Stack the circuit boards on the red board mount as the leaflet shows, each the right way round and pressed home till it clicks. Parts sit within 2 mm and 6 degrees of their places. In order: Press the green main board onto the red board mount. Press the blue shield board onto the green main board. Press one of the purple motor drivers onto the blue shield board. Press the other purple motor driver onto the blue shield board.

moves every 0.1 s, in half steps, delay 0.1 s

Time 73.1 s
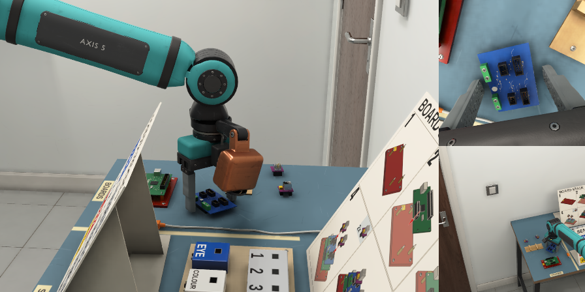C521 R496622492500600500583500555076

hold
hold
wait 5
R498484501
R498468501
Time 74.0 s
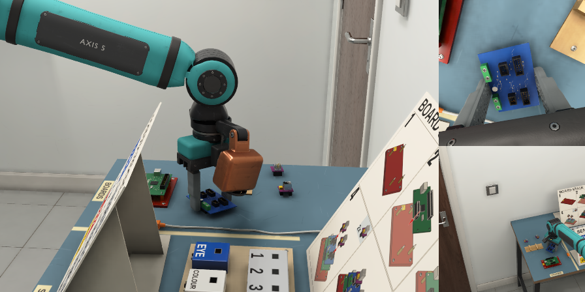C521 R496622492500600500583500555055

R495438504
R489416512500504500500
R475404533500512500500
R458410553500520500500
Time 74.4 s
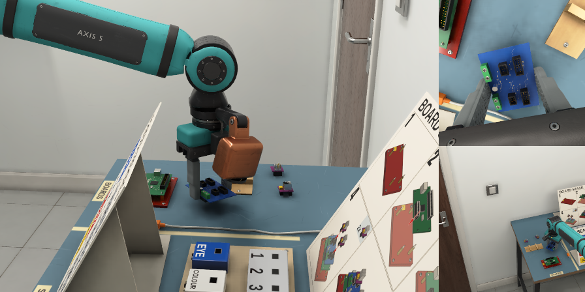C521 R495613493500600500584500554056

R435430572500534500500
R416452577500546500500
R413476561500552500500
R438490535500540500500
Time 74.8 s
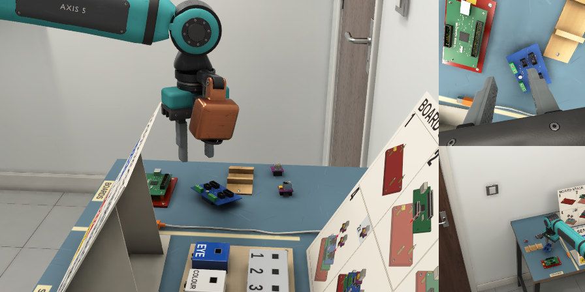C521 R485602504500600500593500537040

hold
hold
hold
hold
